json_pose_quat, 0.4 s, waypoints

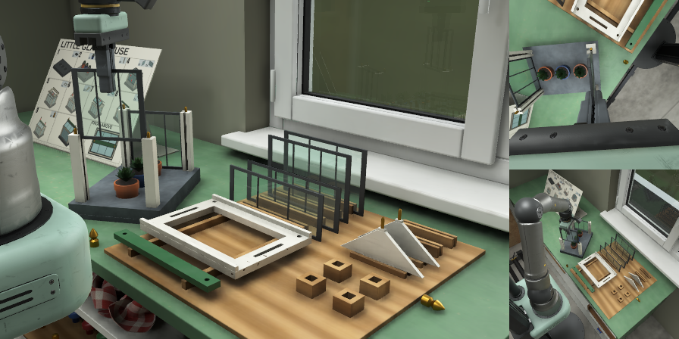R 384 308 1031, 0 0 -100, -82 -57 0, 2. Camera -117 -582 1209, 66 68 -32, 72 -69 0
{"arm": {"position": [0.384, 0.308, 1.031], "rotation": [0.002, 0.885, -0.465, 0.002], "gripper": 0.002}}

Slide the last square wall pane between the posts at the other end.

{"arm": {"position": [0.384, 0.308, 0.962], "gripper": 0.000}}
